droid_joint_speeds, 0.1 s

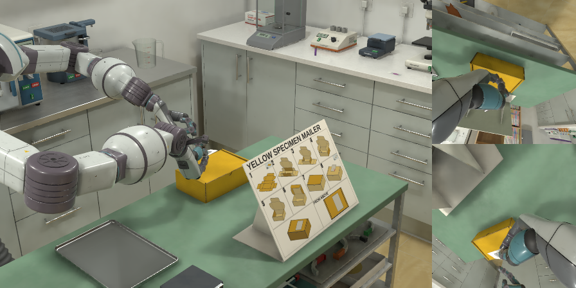R joints 96 35 -93 99 87 -38 169, 743 107 1052, 31 94 -15, -4 -15 -99, 0, tips 22 51 152, 26 65 154, 8 56 79. L joints 62 71 -61 124 27 -44 -91, 719 317 1083, 100 7 2, -5 46 89, 0, tips 44 -96 117, 40 -136 150, 7 -50 80. Torso joints 528. Base. Camera 886 -1625 1905, -5 90 -42, 100 5 -2

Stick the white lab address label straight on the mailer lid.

[0.02, -0.35, -0.07, -0.37, 0.07, 0.06, -0.04, 1.00, 0.000, 0.000, 0.000, 0.000, 0.000, 0.000, 0.000, 0.000, 0.000, -0.07, 0.00, 0.01, -0.12, -0.18, 0.20, -0.01, 1.00, 0.000, 0.000, 0.000, 0.000, 0.000, 0.000, 0.000, 0.000, 0.000, 0.001, 0.000, 0.000, 0.00]
